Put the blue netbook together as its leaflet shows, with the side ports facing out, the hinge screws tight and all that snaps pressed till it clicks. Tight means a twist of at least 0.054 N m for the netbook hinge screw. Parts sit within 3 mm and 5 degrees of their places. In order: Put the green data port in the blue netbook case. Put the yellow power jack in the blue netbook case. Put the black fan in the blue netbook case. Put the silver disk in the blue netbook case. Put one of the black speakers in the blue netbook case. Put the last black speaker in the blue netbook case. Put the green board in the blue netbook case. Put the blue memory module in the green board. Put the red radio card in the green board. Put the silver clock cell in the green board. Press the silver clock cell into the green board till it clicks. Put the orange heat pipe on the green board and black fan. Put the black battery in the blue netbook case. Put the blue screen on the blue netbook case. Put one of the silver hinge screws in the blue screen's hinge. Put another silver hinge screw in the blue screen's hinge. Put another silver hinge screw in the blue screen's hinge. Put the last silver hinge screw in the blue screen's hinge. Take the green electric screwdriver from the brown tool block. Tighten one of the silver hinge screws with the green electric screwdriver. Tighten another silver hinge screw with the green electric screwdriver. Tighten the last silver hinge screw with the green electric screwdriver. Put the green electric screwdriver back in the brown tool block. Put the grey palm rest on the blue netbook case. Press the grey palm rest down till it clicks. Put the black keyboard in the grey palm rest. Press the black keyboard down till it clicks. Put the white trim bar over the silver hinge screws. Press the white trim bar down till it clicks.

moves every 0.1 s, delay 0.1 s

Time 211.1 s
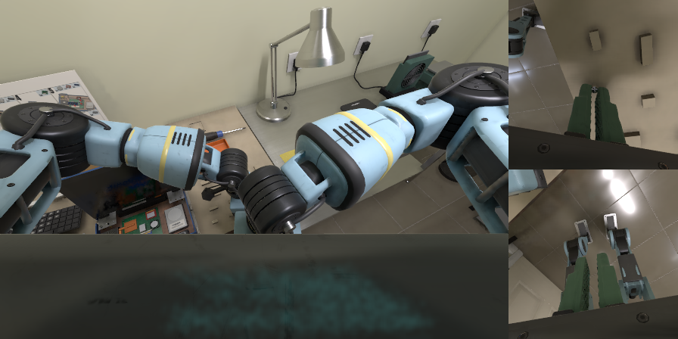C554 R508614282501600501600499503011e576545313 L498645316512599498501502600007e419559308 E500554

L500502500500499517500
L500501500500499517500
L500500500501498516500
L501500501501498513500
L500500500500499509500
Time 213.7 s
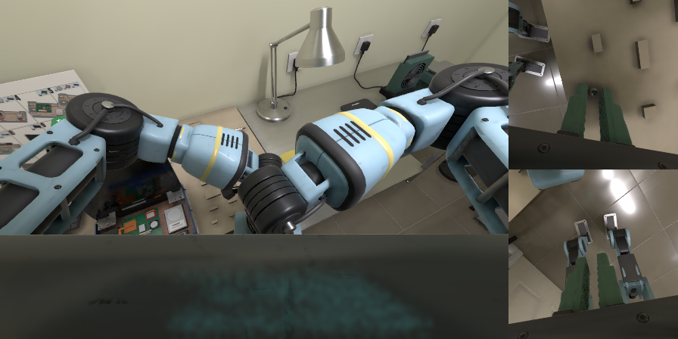C554 R508614281501600501600499503011e576545313 L497647316478598499497500600015e441557311 E500554

L497499500500500496500
L498499500500500497500
L498499500
hold
hold
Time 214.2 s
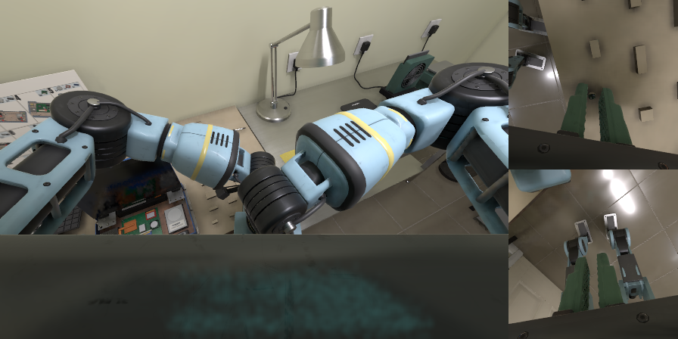C554 R508614281501600501600499503011e576545313 L496647316483599499497500600015e437556311 E500554

hold
L500501499
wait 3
L500500500500500500485
hold
hold
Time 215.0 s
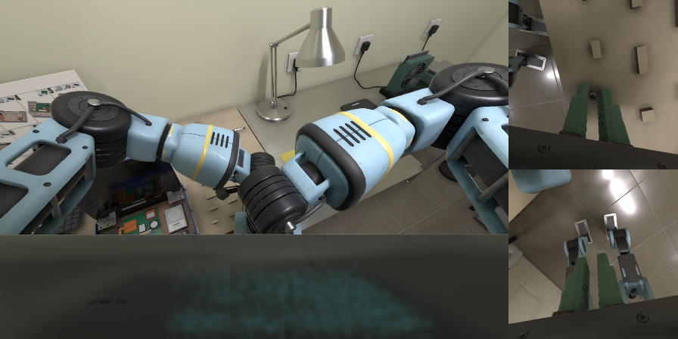C554 R508614281501600501600499503011e576545313 L496647316483599499497500600008e437556311 E500554

hold
L499496500
L499488500
L500479500500502499500
L500471501500506500500
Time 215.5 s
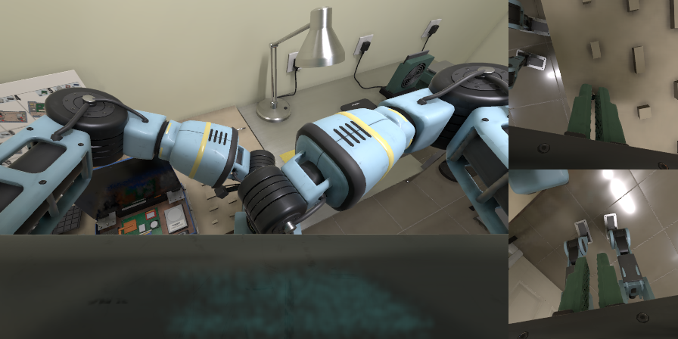C554 R508614281501600501600499503011e576545313 L495643315483599499498500600007e436555311 E500554

L494472501500511500500
L483480502500515500500
L473490503499517500500
L468496504499518500500
L467498504500518500500
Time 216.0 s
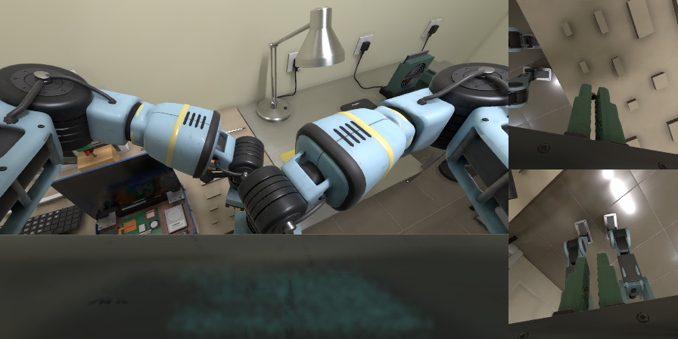C554 R508614281501600501600499503011e576545313 L487633317484599503522500598007e428546312 E500554

L466499504500518500500
L465499504500518501500
L464500504500518501500
L464500504500518500500e468489488
L464500504500518500500
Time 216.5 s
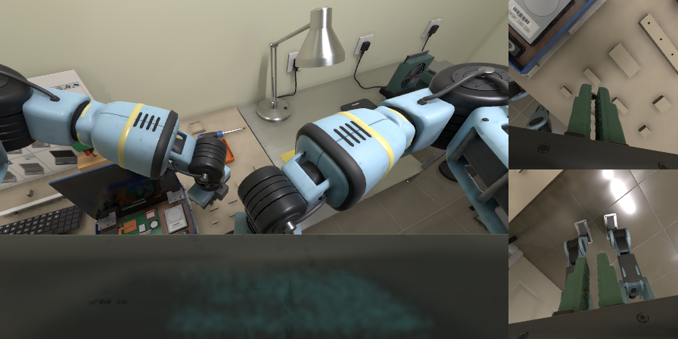C554 R508614281501600501600499503011e576545313 L468633319486599509553500585007e410542307 E500554

L464500504500518500500
L464501503500518500500
L465501503500518500500
L465501504500519500500e465504477
L469504504500518501500e468510477
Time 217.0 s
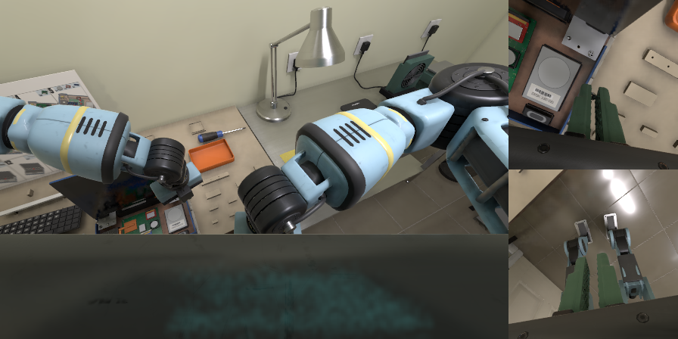C554 R508614282501600501600499503011e576545313 L449633321490599513579500562007e393538298 E500554

L474509504500516501500e475513480
L482512507500512500500e485511487
L489514509e494510495
L495510508500502500500
L499504504
